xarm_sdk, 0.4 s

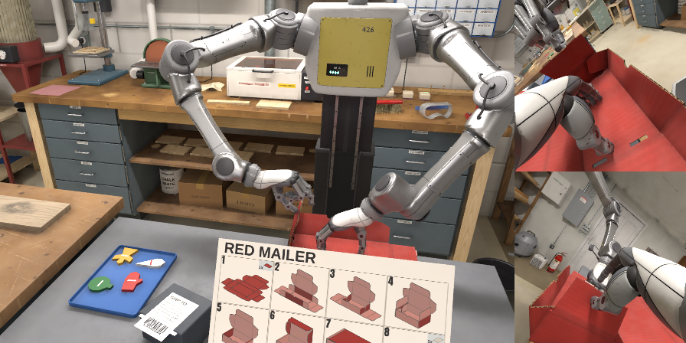R 520 -95 976, -1 57 -82, 0 82 57, 19, tips 15 26 134, 17 76 136, 7 47 80, -11 44 71. L 534 23 857, 0 -1 -100, -1 100 -1, 86, tips 10 1 133, 25 -101 135, 6 -101 134, -12 -102 131. Base. Camera 1538 18 1568, -88 -21 -43, -23 97 -1
right.set_servo_cartesian([520.2, -95.1, 976.4, 145.0, -0.4, 180.0])
right.set_gripper_position(158)
right.move_thumb(14.5, 25.9, 133.8)
right.move_index(16.7, 75.6, 135.6)
right.move_middle(7.1, 47.1, 80.3)
right.move_ring(-10.8, 43.5, 71.1)
left.set_servo_cartesian([533.5, 22.8, 857.1, -179.3, 0.2, -179.2])
left.set_gripper_position(704)
left.move_thumb(10.2, 1.1, 133.2)
left.move_index(25.0, -101.4, 135.5)
left.move_middle(6.4, -100.6, 134.3)
left.move_ring(-11.8, -101.8, 131.2)
base.move(0.0, 0.0, 0.0)

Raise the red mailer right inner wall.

right.set_servo_cartesian([526.3, -142.4, 976.0, 145.0, -0.2, 179.8])
right.set_gripper_position(151)
right.move_thumb(14.3, 27.0, 133.5)
right.move_index(16.6, 75.8, 135.6)
right.move_middle(7.0, 47.0, 80.2)
right.move_ring(-10.8, 43.5, 71.2)
left.set_servo_cartesian([533.8, 24.5, 846.2, -178.9, 0.1, -179.6])
left.set_gripper_position(683)
left.move_thumb(10.4, -1.6, 133.8)
left.move_index(24.8, -100.5, 135.9)
left.move_middle(6.5, -101.2, 135.3)
left.move_ring(-11.8, -101.7, 131.2)
